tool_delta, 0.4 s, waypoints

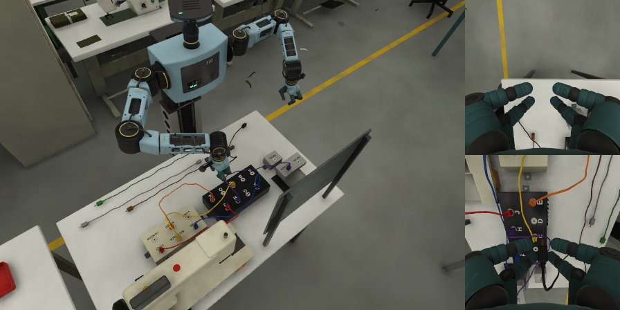R 4 1074 628, 4 100 4, -61 -1 79, 20, tips 19 -19 109, 19 18 108, -19 14 130, -19 -13 130. L 357 1077 1084, 15 98 11, 61 -1 -79, 24, tips 19 20 109, 19 -20 109, -19 -21 131, -19 21 131. Base. Camera 1306, 5 83 56, 100 -6 0

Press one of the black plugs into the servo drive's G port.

R453445507501466500501t500500500i500500501m500484493r500516493 L500500500500500500499i500500500m500500500r500501500 B500500500
